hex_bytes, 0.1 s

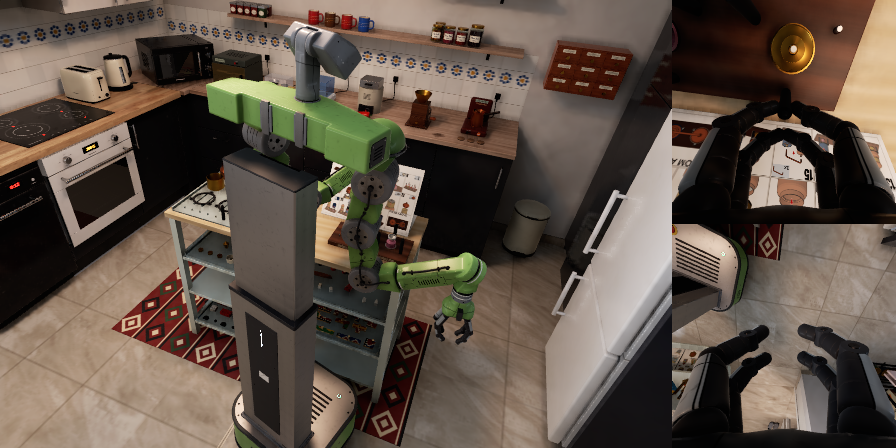R 418 1017 876, -2 100 -10, 98 0 -18, 31, tips 18 -24 147, 18 23 146, -18 24 147, -18 -24 146. L 165 1024 1535, 3 100 1, -96 2 27, 9, tips 18 13 146, 18 -12 146, -18 -5 145, -18 5 145. Base. Camera 1109, 3 58 82, 100 -6 0

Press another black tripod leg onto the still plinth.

800800800800800800C16800800800800800800800800800800800800800800800800800800E8280081A8028007F17FE8007F3802800810802800800800
